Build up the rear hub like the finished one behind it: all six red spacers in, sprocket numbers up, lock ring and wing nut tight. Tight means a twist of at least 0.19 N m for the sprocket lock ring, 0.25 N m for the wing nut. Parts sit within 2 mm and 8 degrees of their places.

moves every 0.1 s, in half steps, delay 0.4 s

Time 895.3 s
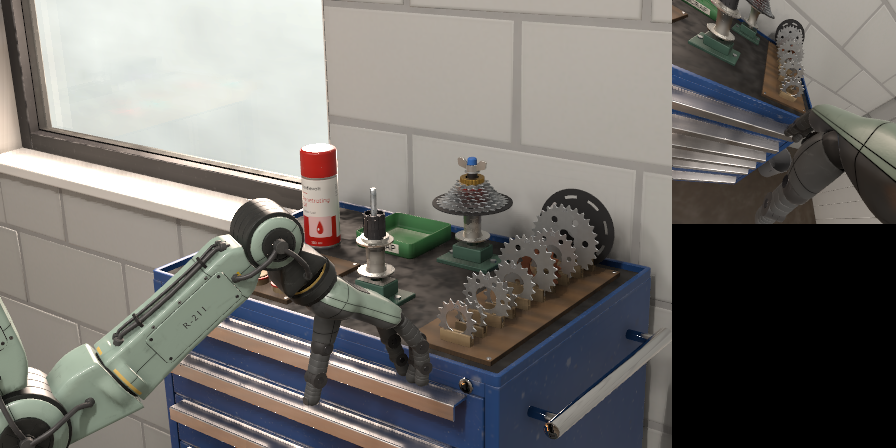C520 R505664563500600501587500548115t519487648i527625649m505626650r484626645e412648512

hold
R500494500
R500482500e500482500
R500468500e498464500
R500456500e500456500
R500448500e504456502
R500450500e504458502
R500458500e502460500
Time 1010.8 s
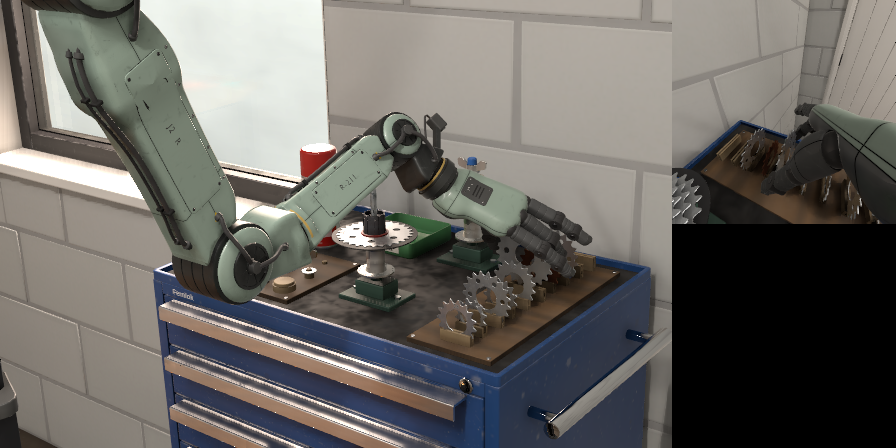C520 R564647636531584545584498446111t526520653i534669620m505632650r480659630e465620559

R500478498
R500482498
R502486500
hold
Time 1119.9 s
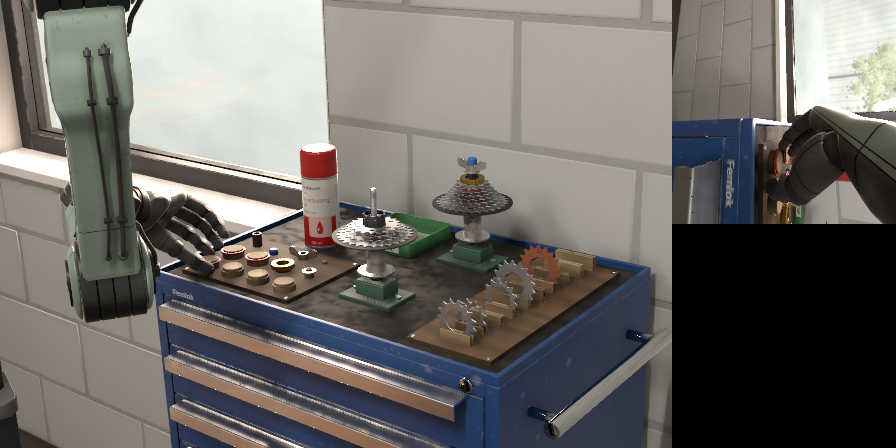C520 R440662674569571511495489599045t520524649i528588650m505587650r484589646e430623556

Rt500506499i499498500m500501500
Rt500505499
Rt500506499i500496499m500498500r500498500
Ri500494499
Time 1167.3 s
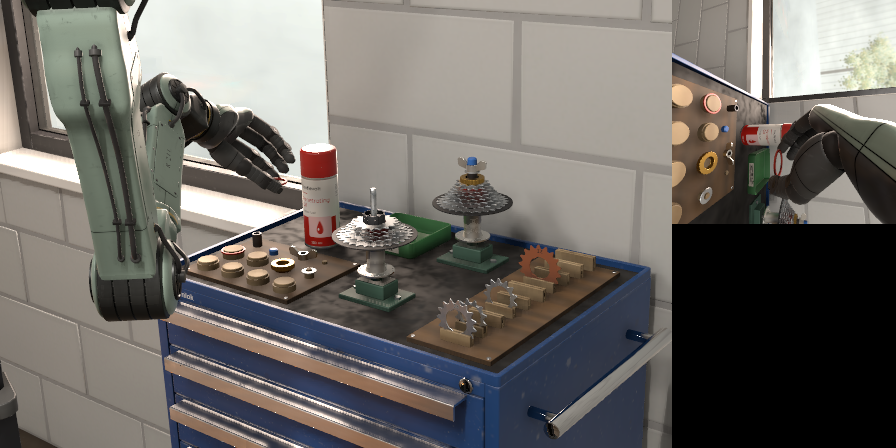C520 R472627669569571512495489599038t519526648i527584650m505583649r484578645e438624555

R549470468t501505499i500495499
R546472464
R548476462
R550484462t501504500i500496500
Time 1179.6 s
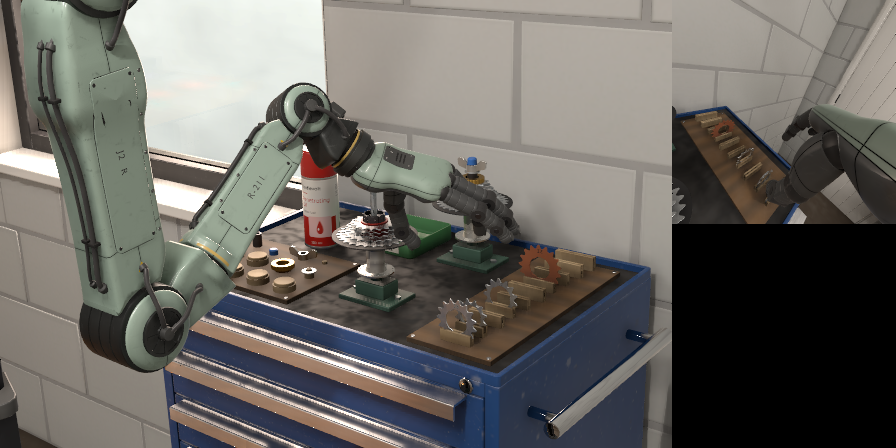C520 R533630600526593527595481474098t519520649i528612650m505661640r481655633e442628532

R505526489514528498500
R503532490516526498500
R503542492516524498500
R503552492512522499500
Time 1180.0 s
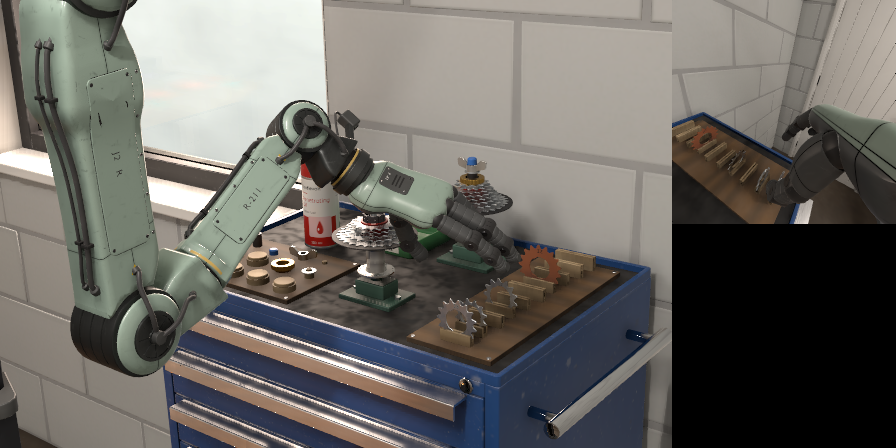C520 R535634597533589533586486452098t519520649i528612650m505661640r481655633e440628529

R500550496506514501500
R498542500
R500534500500500500500
R500524500
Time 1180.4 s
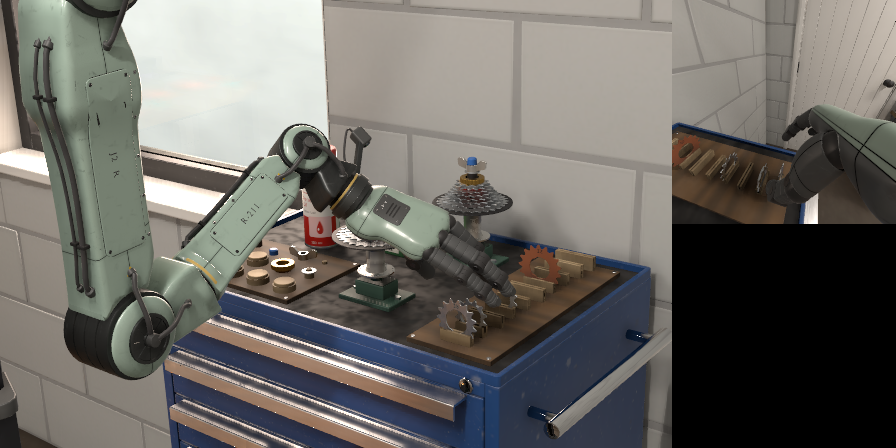C520 R536644595542584535573492432098t519520649i528612650m505661640r481655633e439628527

R500512498
hold
R500500500
hold
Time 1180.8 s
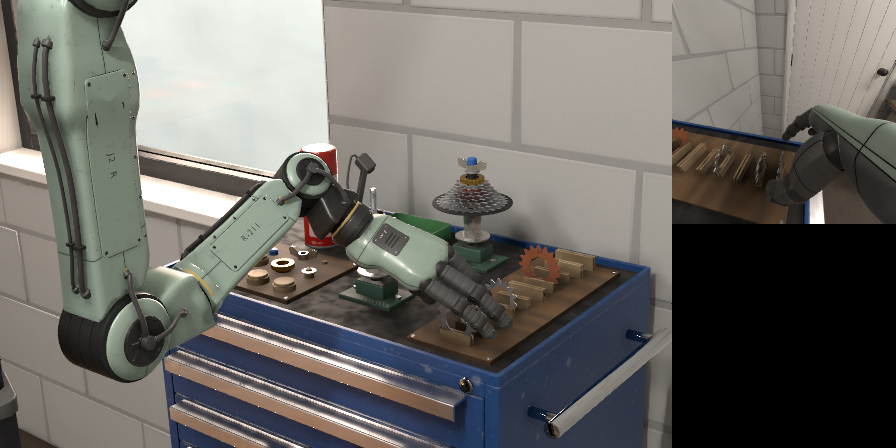C520 R536651595542583535572493431098t519520649i528612650m505661640r481655633e438628526

hold
R500502500
R500506500
R500510500
R500512500
R500512500
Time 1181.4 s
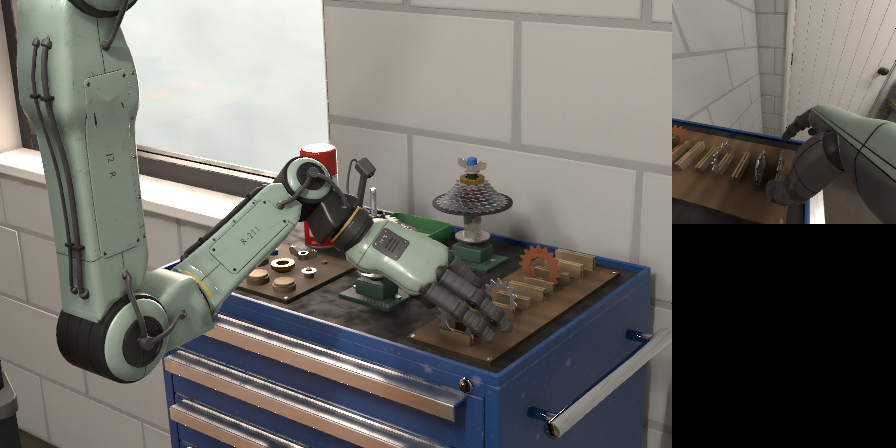C520 R536652595542584535572493431098t519520649i528612650m505661640r481655633e437628526

R500512500
R500512500
R500510500
R502510498
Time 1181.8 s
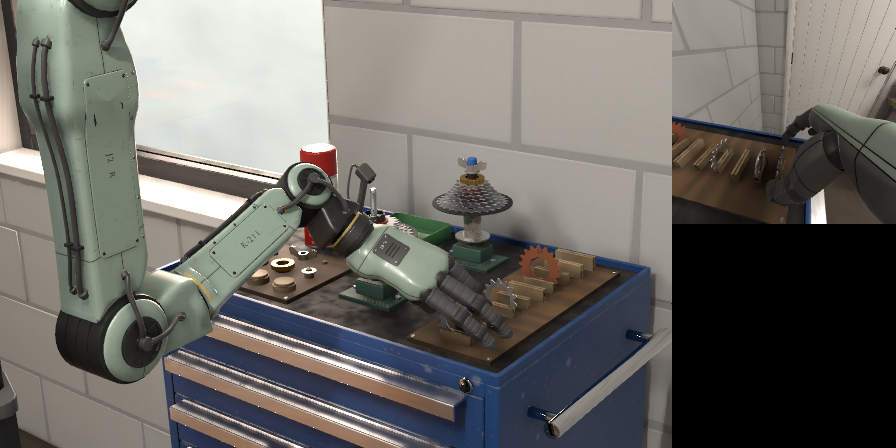C520 R536655595542584535572493431098t519520649i528612650m505661640r481655633e437628525

R504510498
R506508497
R505506495
R505504495
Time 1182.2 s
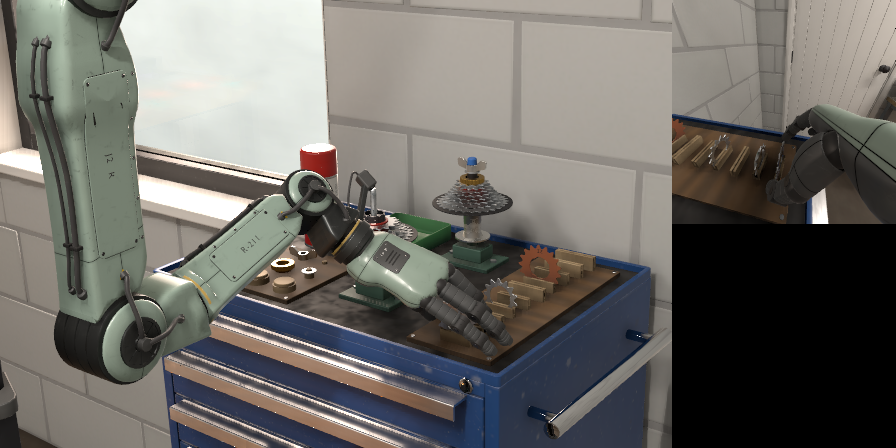C520 R536657595542583535572493431098t519520649i528612650m505661640r481655633e437628525

hold
hold
hold
hold
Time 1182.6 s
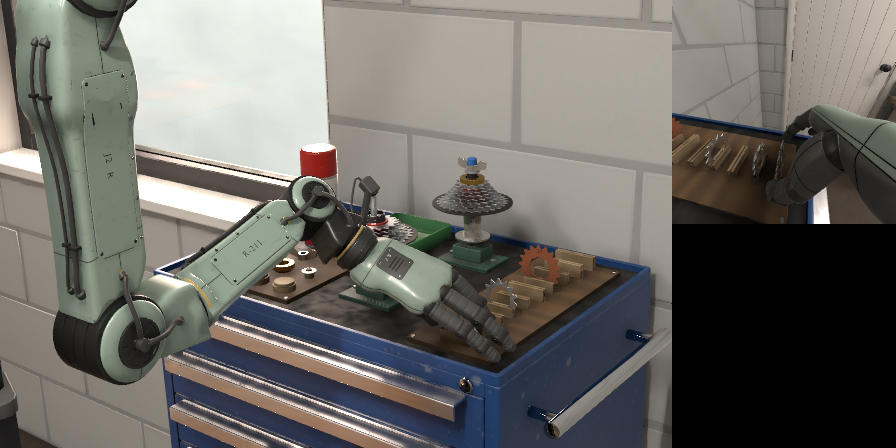C520 R537659594542584535572493431098t519519649i528612650m505661640r481655633e437628525

R500498500
R500498498
hold
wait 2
Ri500485501
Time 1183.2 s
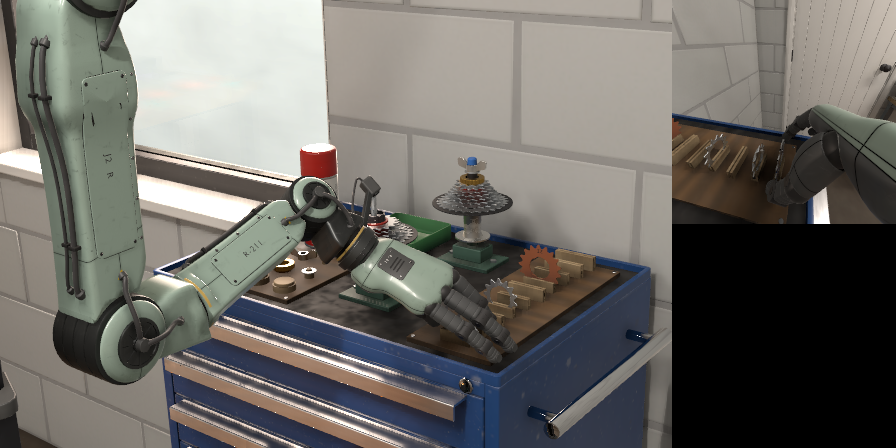C520 R538659593542584535572493431098t519519649i528612650m505661640r481655633e437628525

Ri500483501
Ri500484500
Ri500490499
Ri499488498
Ri499486498
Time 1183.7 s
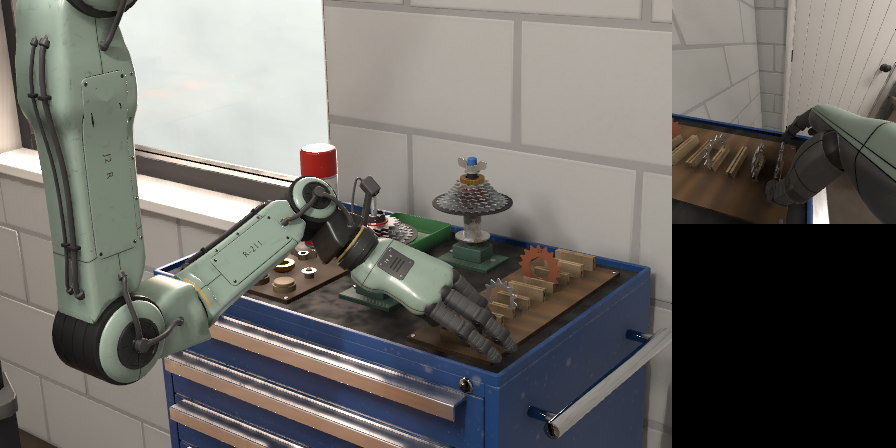C520 R538659593542584535572493431096t519519649i528608650m505661640r481655633e437628525

Ri499484497
Ri499485497
R498500500i499486498
Ri499488499
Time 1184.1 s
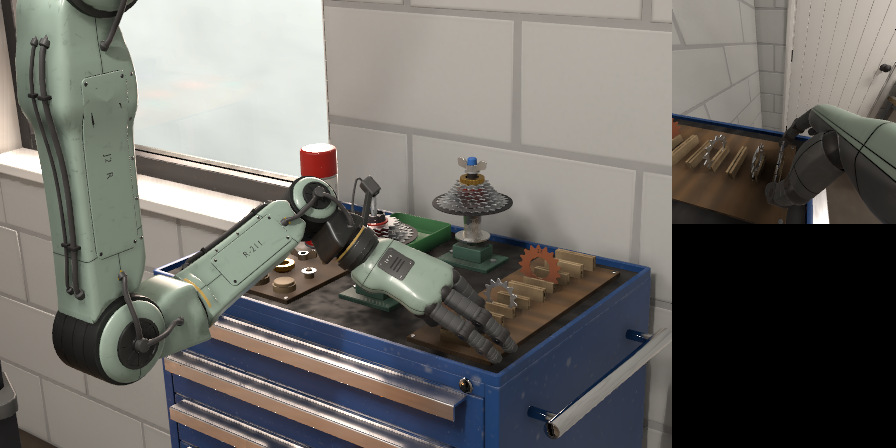C520 R538659593542584535572493431093t518515649i527593650m505661640r481655633e437628525

hold
hold
Rt500499500i500506500
Rt500499500i500510499
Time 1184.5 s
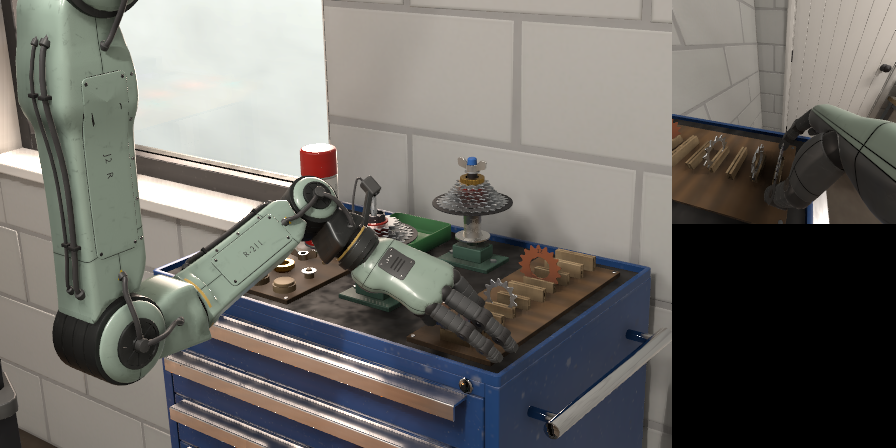C520 R538659593542583535572493431094t518512649i527589650m505661640r481655633e437628525

Rt500501500i500511499
Rt500501500i500505500
Ri500497500
Ri500494500
Ri500495500
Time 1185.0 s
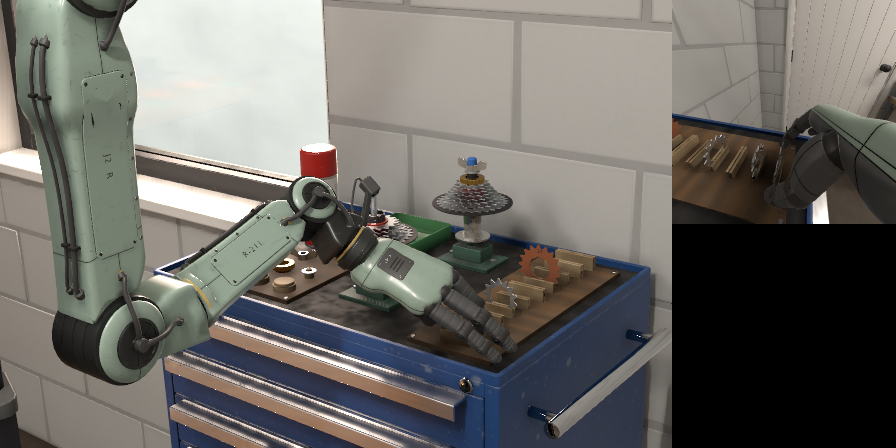C520 R537659593542584535572493431098t518512649i527597650m505661640r481655633e437628524

hold
Ri501498501
Ri501498501
Rt500499500i501497501
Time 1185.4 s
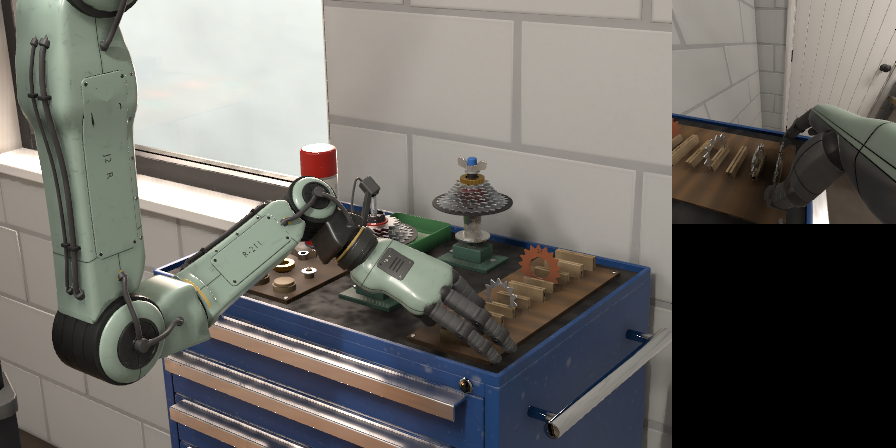C520 R537659593542584535572493431097t518513649i527596649m505661640r481655633e437628524

hold
Ri500498499
Ri499499498
R502500500i498501498
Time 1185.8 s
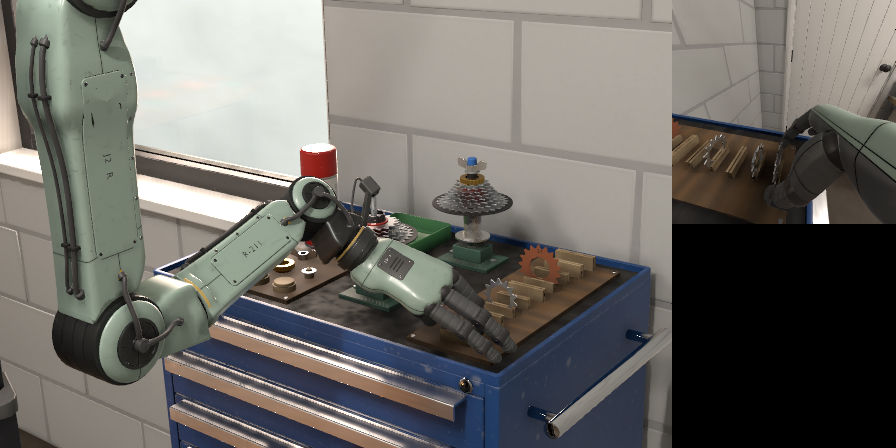C520 R537659593542584535572493431096t518513649i528594650m505661640r481655633e437628525

R506500497i498503499
hold
Ri501501501
Ri501499501
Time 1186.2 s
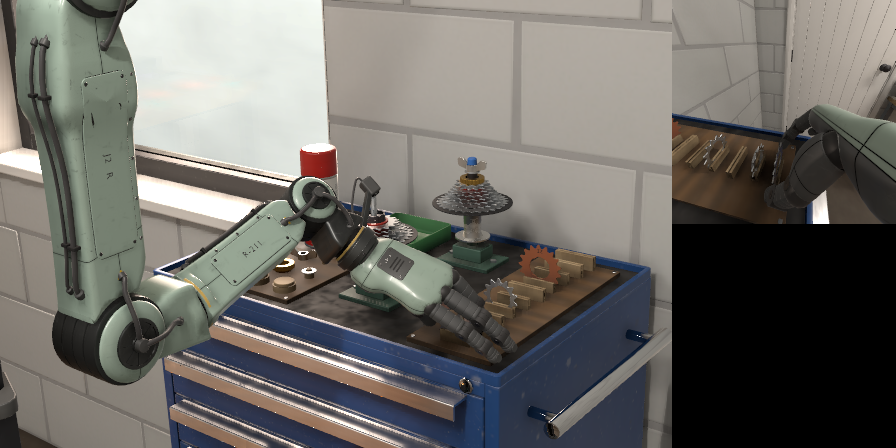C520 R538659593542584535572493431096t518512649i527592649m505661640r481655633e437628525

Ri501499501
hold
hold
hold
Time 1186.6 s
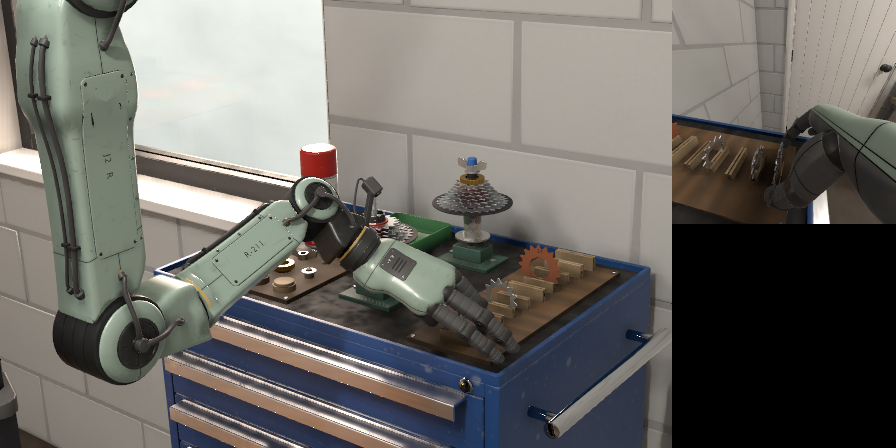C520 R538659593542584535572493431097t518512649i527595650m505661640r481655633e437628525

R504498498
R507496493
hold
R502500498t500501500
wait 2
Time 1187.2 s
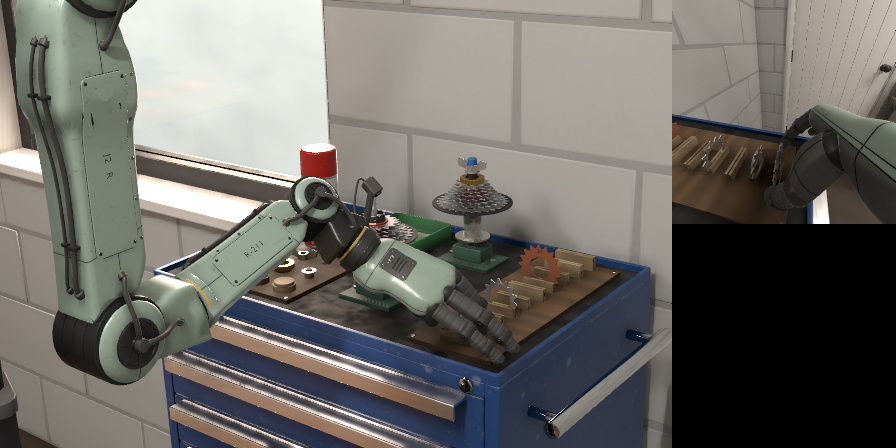C520 R538659593542584535572493431097t518512649i527594650m505661640r481655633e437628525

hold
Ri500492500
hold
Ri500493500
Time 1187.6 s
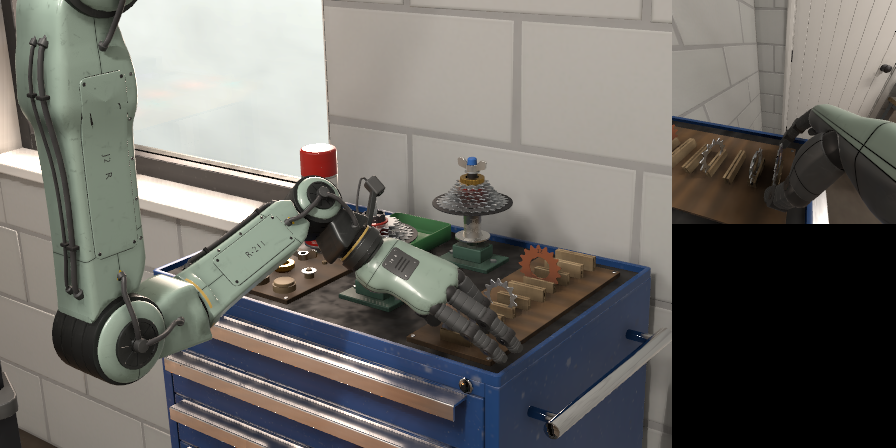C520 R539658592542584535572493431097t518512649i527594650m505661640r481655633e437628525

Ri500492499
Ri500490499
Ri500489498
Ri500490498
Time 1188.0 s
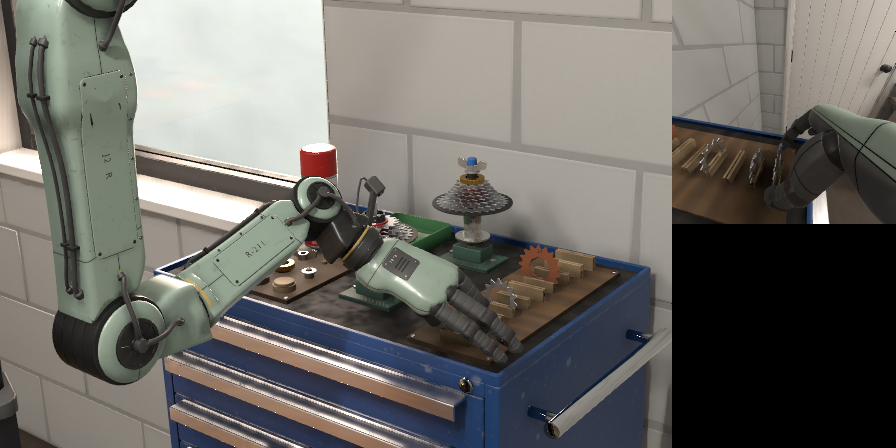C520 R539658592542584535572493431096t518511649i527590650m505661640r481655633e437628525

Ri500492498
Ri500495498
hold
hold
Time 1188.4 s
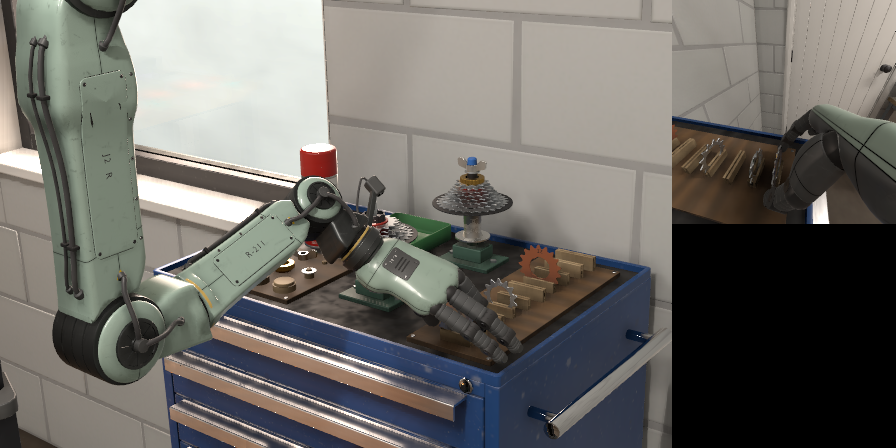C520 R539658592542584535572493431097t517507649i527585650m505661640r481655633e437628525

R500498500
R500496500
R500492500
R500490500
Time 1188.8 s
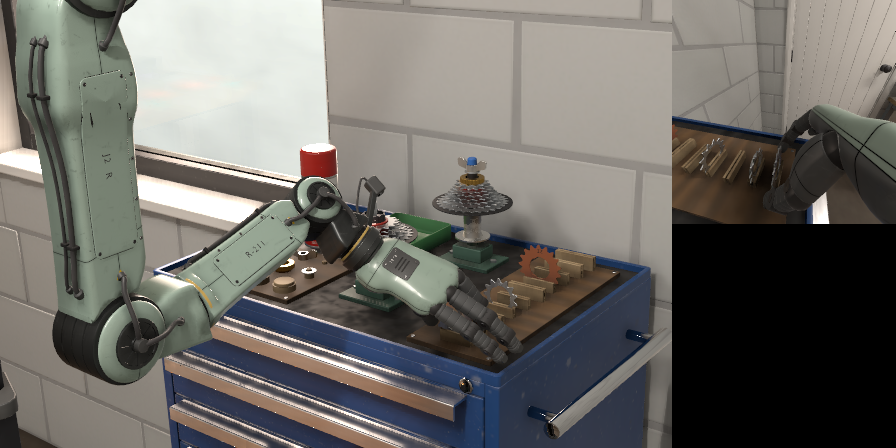C520 R539658592542584535572493431097t517506649i528584649m505661640r481655633e437628525

R500490500
R500490500
R500490500
R500492500
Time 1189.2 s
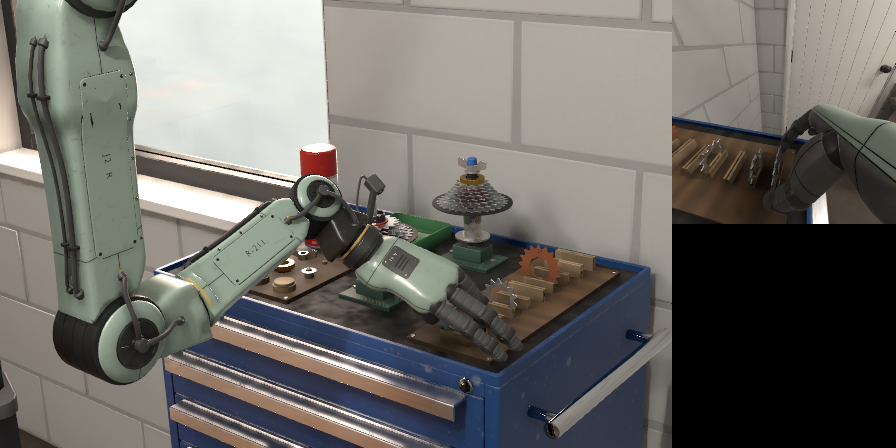C520 R539657592542584535572493431097t517506649i528584649m505661640r481655633e437628525

R500492500
R500490500
R500490500
R500492500
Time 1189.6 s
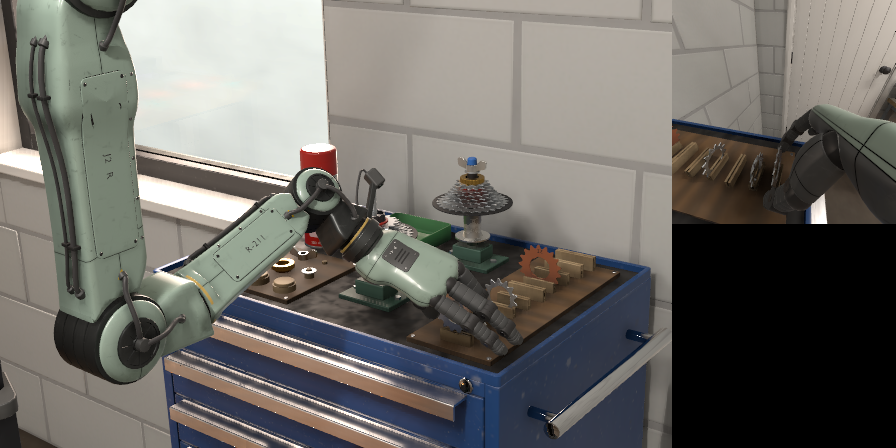C520 R539655592542583535572493431097t517506649i528584649m505661640r481655633e437628525

R500494500
hold
hold
hold
